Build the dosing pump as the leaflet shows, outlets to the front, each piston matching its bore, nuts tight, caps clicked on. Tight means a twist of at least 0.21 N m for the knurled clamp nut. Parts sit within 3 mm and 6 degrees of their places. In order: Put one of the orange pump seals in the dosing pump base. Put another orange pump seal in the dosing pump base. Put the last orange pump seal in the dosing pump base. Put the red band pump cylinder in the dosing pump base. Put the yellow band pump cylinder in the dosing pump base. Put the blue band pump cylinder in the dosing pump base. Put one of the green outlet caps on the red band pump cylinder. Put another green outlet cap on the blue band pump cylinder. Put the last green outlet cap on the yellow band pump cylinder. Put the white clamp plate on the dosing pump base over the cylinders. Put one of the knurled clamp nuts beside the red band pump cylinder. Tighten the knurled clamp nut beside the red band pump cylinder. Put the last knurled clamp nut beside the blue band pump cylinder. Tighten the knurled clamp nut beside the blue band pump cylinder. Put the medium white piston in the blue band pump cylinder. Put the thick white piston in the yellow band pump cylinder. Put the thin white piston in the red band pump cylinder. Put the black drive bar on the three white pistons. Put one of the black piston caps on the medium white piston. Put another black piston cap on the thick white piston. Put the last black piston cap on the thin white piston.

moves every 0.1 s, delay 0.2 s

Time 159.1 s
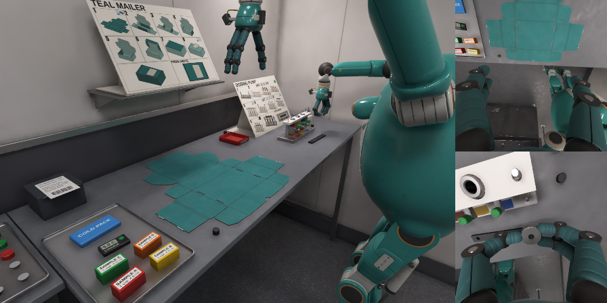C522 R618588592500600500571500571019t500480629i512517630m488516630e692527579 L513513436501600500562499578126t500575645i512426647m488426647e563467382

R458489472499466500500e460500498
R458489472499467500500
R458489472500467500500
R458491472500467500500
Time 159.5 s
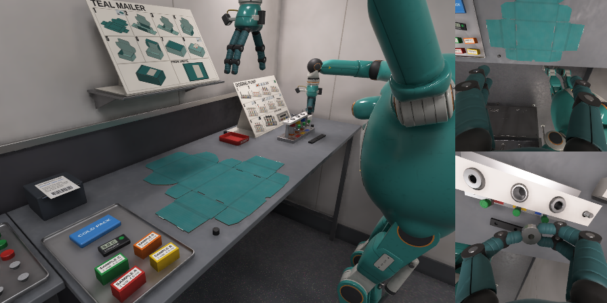C522 R600583580500600500526500596019t500480629i512517630m488516630e675529579 L513513436501600500562499578126t500575645i512426647m488426647e563467382

R458490473500467500500
R459489474500468500500
R466491477499473500500
R475493483499479500500
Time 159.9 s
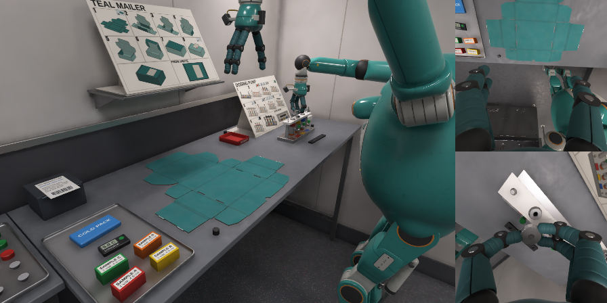C522 R581578568500600500477500597019t500480629i512517630m488516630e656528576 L513513436501600500562499578126t500575645i512426647m488426647e563467382

R487496491500488500500
hold
R500501500
hold
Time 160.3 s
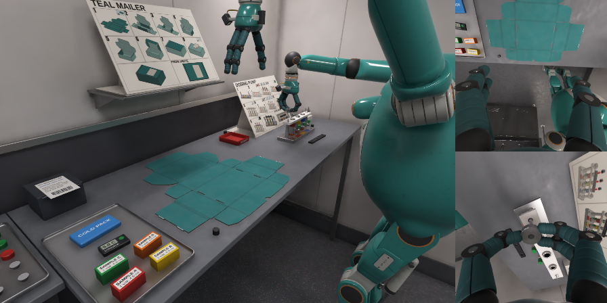C522 R570575560500600500448500585019t500480629i512517630m488516630e644527571 L513513436501600500562499578126t500575645i512426647m488426647e563467382

R500500500
hold
hold
R501510500500500501500
R501520500
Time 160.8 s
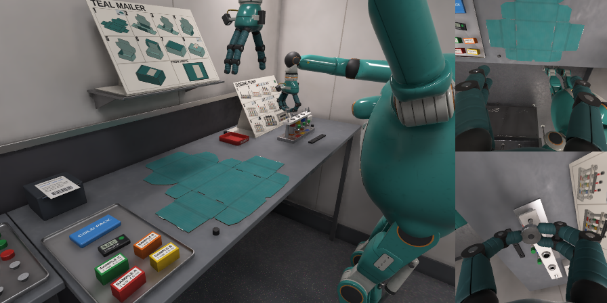C522 R570575560500600500448500585019t500480629i512517630m488516630e644527571 L513513436501600500562499578126t500575645i512426647m488426647e563467382

R501520500
R500513500
R500511499
R500510499
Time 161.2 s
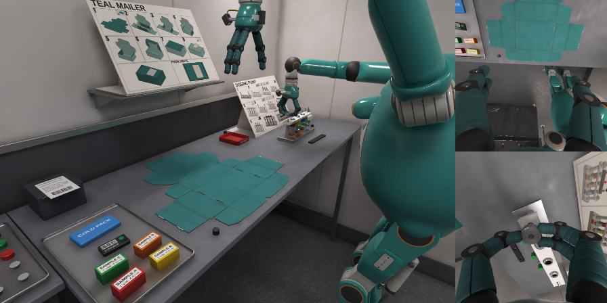C522 R570581561499600500448500585019t500480629i512517630m488515630e645530571 L513513436501600500562499578126t500575645i512426647m488426647e563467382

R500507500
hold
hold
hold
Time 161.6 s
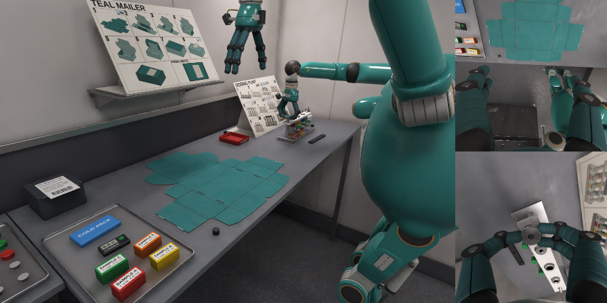C522 R570584560499600500448499585019t500480628i512517630m488515629e645531571 L513513435501600500562499578126t500575645i512426647m488426647e563467382

hold
R501506501
R501507501m500489496
hold
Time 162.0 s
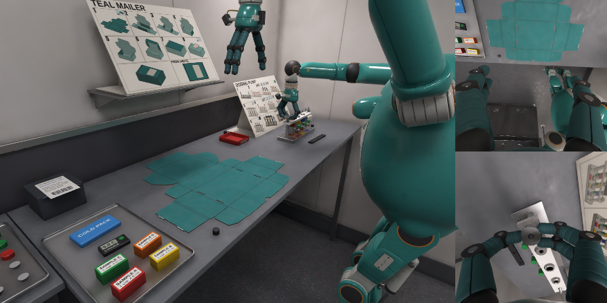C522 R570584560499600500448499585019t500480628i512517630m488515628e645531571 L513513436501600500562499578126t500575645i512426647m488426647e563467383

R502507501
hold
hold
R499504499
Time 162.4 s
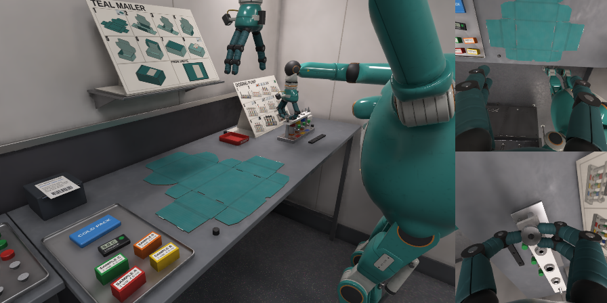C522 R570584560499600501447499585019t500480628i512517630m488515628e645532571 L513513436501600500562499578126t500575645i512426647m488426647e563467382

R498504498
hold
hold
hold
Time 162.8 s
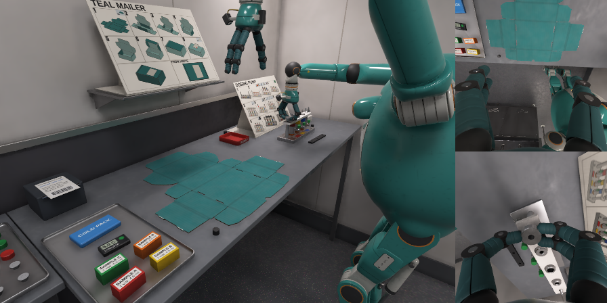C522 R571586561499600501448499585019t500480628i512517629m488516630e646532571 L513513436500600500562499578126t500575645i512426647m488426647e563467382

R498504498500505500500
R498503498500513500500
R498503499500529500500
R498503499499546501500
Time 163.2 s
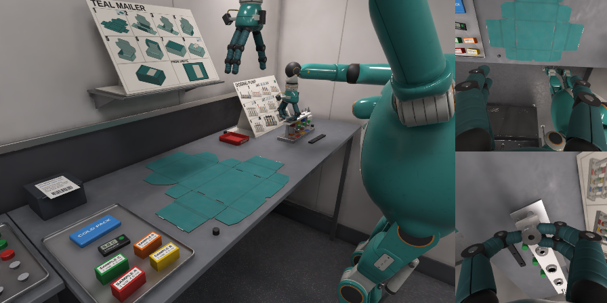C522 R571586561499600501453499588019t500480628i512517629m488516630e646532571 L513513436501600500562499578126t500575645i512426647m488426647e563467382

R498502499500554501500
R498502499500556500500
R498502499500557500500
R498502499500557501500
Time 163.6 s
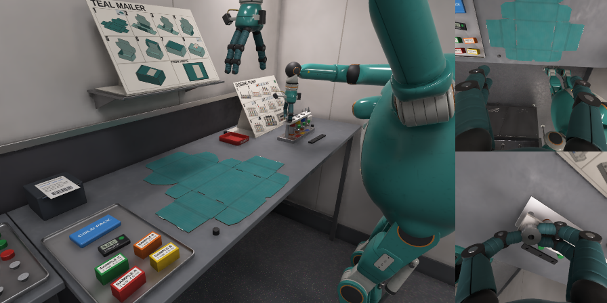C522 R571586561499600501517500599019t500480628i512517629m488516630e646533571 L513513436500600500562499578126t500575645i512426647m488426647e563467382

R498502499500556501500
R498502500500556501500
R499502500500557501500
R499502500500557501500
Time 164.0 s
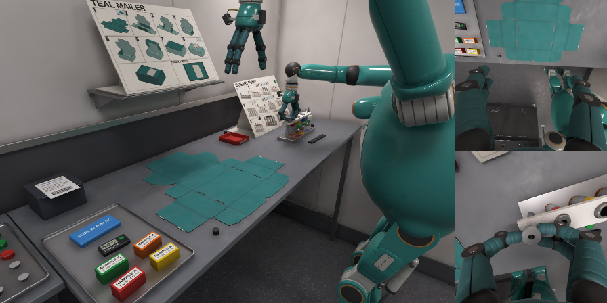C522 R571586560499600500585501553019t500480628i512517630m488516630e645534571 L513513436500600500562499578126t500575645i512426647m488426647e563467382

R499501500500556501500
R499501500500556501500
R499501500500557501500
R500501500499556501500
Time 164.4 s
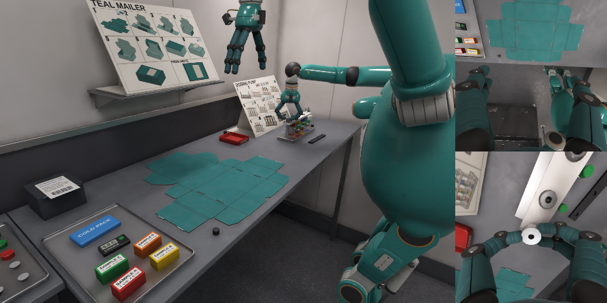C522 R571586560499600501596501473019t500480628i512517630m488515630e645536571 L513513436501600500562499578126t500575645i512426647m488426647e563467382

R500501500499556501500
R500501499500556500500
R500501499500556500500e498508498
R500500499500555501500
